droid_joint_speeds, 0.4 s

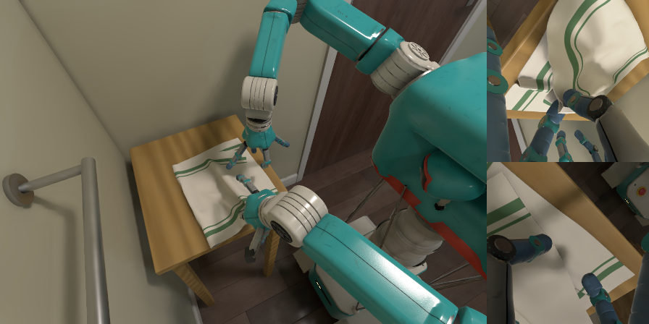R joints 112 82 -111 120 104 -68 -38, 408 -326 854, 0 0 -100, 1 100 0, 43, tips 0 -28 123, 92 0 112, 0 28 123, -90 0 114. L joints 98 12 -75 65 -82 53 69, 504 -181 875, 10 -58 -81, 99 2 11, 0, tips 0 4 124, 80 0 120, 0 -10 124, -75 0 122. Torso joints 315. Camera 613 60 1383, -24 -58 -78, -91 42 -3

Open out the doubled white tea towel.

[0.00, -0.26, 0.02, 0.04, -0.02, 0.09, 0.29, 0.67, 0.000, 0.000, 0.000, 0.000, 0.000, 0.000, 0.000, 0.000, 0.000, 0.000, 0.000, 0.000, 0.01, 0.00, 0.06, -0.15, 0.03, -0.02, -0.14, 1.00, 0.000, 0.000, 0.000, 0.000, 0.000, 0.000, 0.000, 0.000, 0.000, 0.000, 0.000, 0.000, 0.000]
